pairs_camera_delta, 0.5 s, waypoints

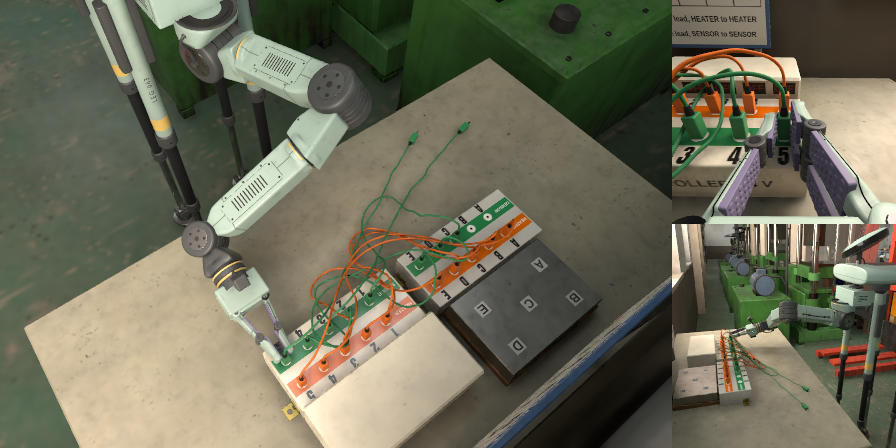R -100 221 943, 59 78 -22, -80 51 -32, 13. Base. Camera 1009, 1 -52 -86

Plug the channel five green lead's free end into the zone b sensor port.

position x=-2 y=-3 z=+2 rotation rx=+0.0 ry=-0.1 rz=+0.0 grip=+15 | base forward=+0 left=+0 turn_left=+0.0
